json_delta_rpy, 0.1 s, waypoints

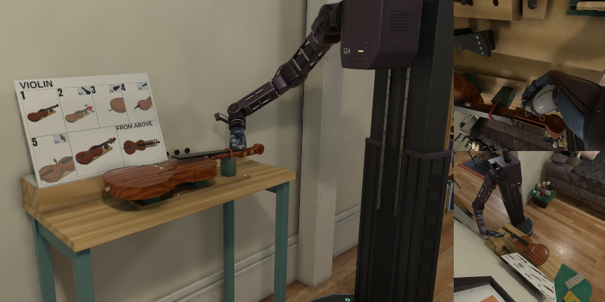R 345 -354 878, 40 92 -7, -3 -6 -100, 3, tips 13 32 104, 20 47 105, 5 47 105, -8 35 47, -18 35 42. Base. Camera 948 1014 1248, -37 -89 -24, -92 39 -1

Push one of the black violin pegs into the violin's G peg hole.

{"arm": {"position": {"x": -0.7, "y": 0.7, "z": -0.1}, "rotation": {"roll": 0.0, "pitch": -0.1, "yaw": 0.0}, "grip": 0.00, "thumb": {"thumb_x": 0.7, "thumb_y": 15.1, "thumb_z": -5.5}, "index": {"index_x": -1.4, "index_y": -8.5, "index_z": -2.8}, "middle": {"middle_x": -0.1, "middle_y": -6.2, "middle_z": -3.3}, "ring": {"ring_x": -0.5, "ring_y": 0.6, "ring_z": -0.1}, "little": {"little_x": 0.5, "little_y": -0.9, "little_z": 0.9}}}
